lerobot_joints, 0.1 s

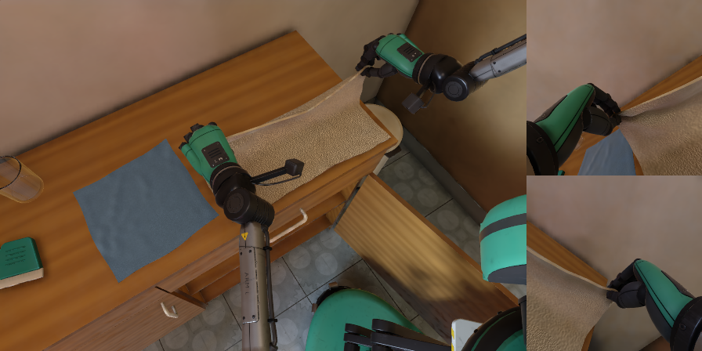R joints 23 141 -81 129 135 45 -5, 284 -622 945, 42 -31 -85, 67 -52 52, 0, tips 16 41 125, 21 53 126, 2 51 125, -12 47 121, -28 49 109. L joints 82 -18 -87 55 15 -31 62, 562 -349 949, 40 -40 -82, -58 59 -57, 0, tips 16 -41 123, 21 -57 125, 4 -56 125, -12 -51 122, -27 -52 110. Torso joints 232. Camera 372 -41 1518, 11 -42 -90, -97 -24 -1
{"right_j1.pos": 22.5, "right_j2.pos": 140.5, "right_j3.pos": -81.0, "right_j4.pos": 129.3, "right_j5.pos": 135.2, "right_j6.pos": 44.8, "right_j7.pos": -4.7, "right_grip.pos": 0, "right_thumb_x.pos": 16.0, "right_thumb_y.pos": 40.5, "right_thumb_z.pos": 124.8, "right_index_x.pos": 20.6, "right_index_y.pos": 52.5, "right_index_z.pos": 126.3, "right_middle_x.pos": 2.2, "right_middle_y.pos": 50.5, "right_middle_z.pos": 124.9, "right_ring_x.pos": -12.3, "right_ring_y.pos": 46.9, "right_ring_z.pos": 121.4, "right_little_x.pos": -27.8, "right_little_y.pos": 48.7, "right_little_z.pos": 109.5, "left_j1.pos": 81.6, "left_j2.pos": -17.6, "left_j3.pos": -87.2, "left_j4.pos": 54.8, "left_j5.pos": 15.5, "left_j6.pos": -31.1, "left_j7.pos": 62.3, "left_grip.pos": 0, "left_thumb_x.pos": 15.7, "left_thumb_y.pos": -40.9, "left_thumb_z.pos": 122.9, "left_index_x.pos": 20.9, "left_index_y.pos": -57.0, "left_index_z.pos": 125.1, "left_middle_x.pos": 3.8, "left_middle_y.pos": -55.8, "left_middle_z.pos": 124.8, "left_ring_x.pos": -12.4, "left_ring_y.pos": -50.6, "left_ring_z.pos": 121.6, "left_little_x.pos": -27.4, "left_little_y.pos": -52.4, "left_little_z.pos": 109.6, "t1.pos": 232.1}

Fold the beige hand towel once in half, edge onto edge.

{"right_j1.pos": 22.2, "right_j2.pos": 138.0, "right_j3.pos": -83.1, "right_j4.pos": 130.1, "right_j5.pos": 134.7, "right_j6.pos": 48.4, "right_j7.pos": -6.2, "right_grip.pos": 0, "right_thumb_x.pos": 19.2, "right_thumb_y.pos": 74.4, "right_thumb_z.pos": 106.8, "right_index_x.pos": 19.3, "right_index_y.pos": 31.3, "right_index_z.pos": 116.6, "right_middle_x.pos": 4.4, "right_middle_y.pos": 41.5, "right_middle_z.pos": 120.1, "right_ring_x.pos": -12.0, "right_ring_y.pos": 46.8, "right_ring_z.pos": 121.2, "right_little_x.pos": -27.8, "right_little_y.pos": 49.5, "right_little_z.pos": 108.7, "left_j1.pos": 78.1, "left_j2.pos": -16.9, "left_j3.pos": -87.0, "left_j4.pos": 55.0, "left_j5.pos": 9.8, "left_j6.pos": -30.0, "left_j7.pos": 64.6, "left_grip.pos": 0, "left_thumb_x.pos": 18.6, "left_thumb_y.pos": -68.1, "left_thumb_z.pos": 108.8, "left_index_x.pos": 19.7, "left_index_y.pos": -39.4, "left_index_z.pos": 117.7, "left_middle_x.pos": 4.6, "left_middle_y.pos": -48.7, "left_middle_z.pos": 121.4, "left_ring_x.pos": -12.4, "left_ring_y.pos": -51.0, "left_ring_z.pos": 121.6, "left_little_x.pos": -27.3, "left_little_y.pos": -52.4, "left_little_z.pos": 109.6, "t1.pos": 232.2}
